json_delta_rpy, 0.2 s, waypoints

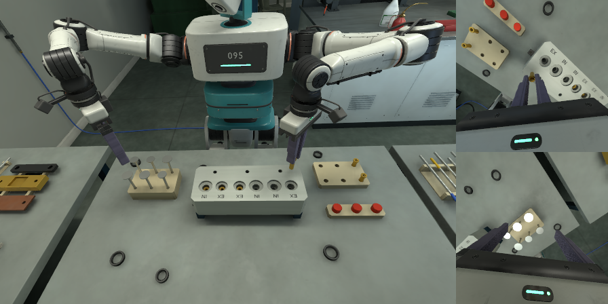R 419 -356 227, 0 0 -100, -71 -71 0, 128. L 403 182 186, -1 1 -100, 78 -63 -1, 17. Base. Camera 861 58 664, -70 -11 -71, -9 99 -7

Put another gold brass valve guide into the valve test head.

{"right": {"position": {"x": 0.0, "y": -0.1, "z": -0.1}, "rotation": {"roll": 0.1, "pitch": 0.0, "yaw": 0.0}}, "left": {"position": {"x": 25.9, "y": -45.9, "z": -0.3}, "rotation": {"roll": -0.4, "pitch": -0.6, "yaw": 0.0}, "grip": 0.00}}
